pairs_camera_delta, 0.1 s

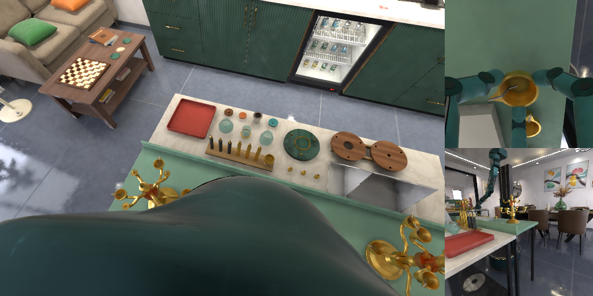R 436 503 757, 0 46 89, -80 53 -28, 40, tips 0 -29 152, 23 13 152, -26 15 152. Base. Camera 1719, 0 -46 -89

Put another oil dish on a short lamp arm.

position x=+0 y=+0 z=-1 grip=-15 thumb thumb_x=+0 thumb_y=+13 thumb_z=-5 index index_x=-15 index_y=-8 index_z=-7 middle middle_x=+18 middle_y=-10 middle_z=-8 | base forward=+0 left=+0 turn_left=+0.0
